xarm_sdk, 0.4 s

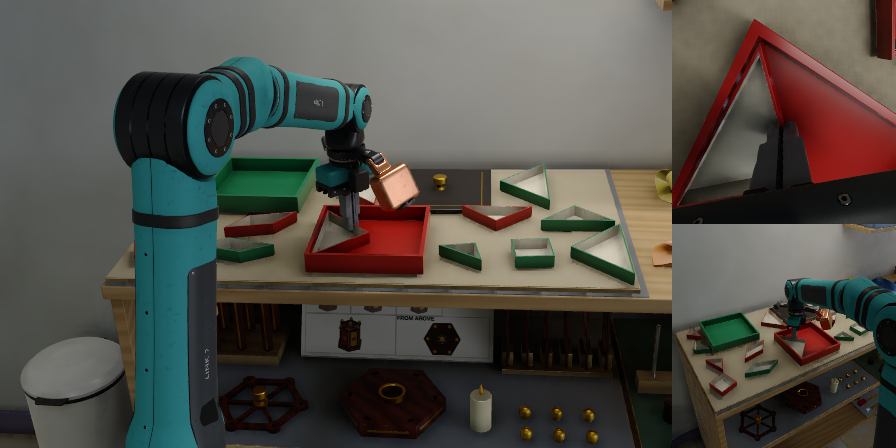R 723 50 841, 0 0 -100, 88 -47 0, 2. Camera -607 -612 1556, 80 42 -43, 43 -90 -6
arm.set_servo_cartesian([723.4, 49.8, 841.3, -180.0, 0.2, 61.7])
arm.set_gripper_position(16)

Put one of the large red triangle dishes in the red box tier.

arm.set_servo_cartesian([723.5, 51.2, 834.1, -179.9, 0.2, 61.7])
arm.set_gripper_position(101)
